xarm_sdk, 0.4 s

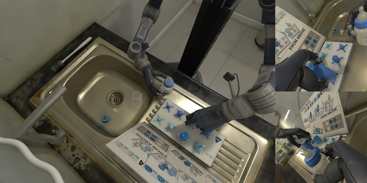R 443 81 210, -36 90 -26, 93 37 0, 48, tips 16 14 124, 21 78 126, 5 78 125, -12 78 121, -27 73 109. L 500 261 230, 2 -3 -100, -82 57 -3, 34, tips 15 -22 124, 23 -72 125, 6 -72 125, -10 -43 56, -22 -42 51. Base. Camera 748 197 835, -28 -30 -91, -66 75 -4
right.set_servo_cartesian([443.0, 80.9, 210.3, 179.3, -74.9, 112.5])
right.set_gripper_position(429)
right.move_thumb(15.7, 14.1, 124.5)
right.move_index(21.1, 77.5, 125.5)
right.move_middle(4.7, 77.6, 125.1)
right.move_ring(-12.4, 78.0, 121.4)
right.move_little(-27.5, 73.0, 109.2)
left.set_servo_cartesian([500.3, 261.2, 230.4, -178.2, -1.0, -125.1])
left.set_gripper_position(305)
left.move_thumb(14.9, -22.5, 124.3)
left.move_index(23.2, -71.8, 124.9)
left.move_middle(6.0, -72.2, 125.1)
left.move_ring(-10.2, -42.8, 55.5)
left.move_little(-22.2, -42.3, 50.7)
base.move(0.0, 0.0, 0.0)

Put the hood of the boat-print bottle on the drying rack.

right.set_servo_cartesian([442.8, 80.9, 210.3, 179.3, -74.9, 112.4])
right.set_gripper_position(299)
right.move_thumb(17.2, 55.1, 112.4)
right.move_index(20.1, 55.5, 120.5)
right.move_middle(4.8, 63.8, 121.4)
right.move_ring(-12.4, 72.7, 120.7)
right.move_little(-27.4, 72.8, 109.2)
left.set_servo_cartesian([500.5, 260.7, 222.2, -178.2, -0.9, -125.1])
left.set_gripper_position(171)
left.move_thumb(15.9, -39.5, 120.3)
left.move_index(22.3, -63.8, 122.9)
left.move_middle(6.0, -63.6, 122.5)
left.move_ring(-10.3, -43.0, 55.1)
left.move_little(-21.8, -42.3, 50.9)
base.move(-0.1, -0.1, 0.0)
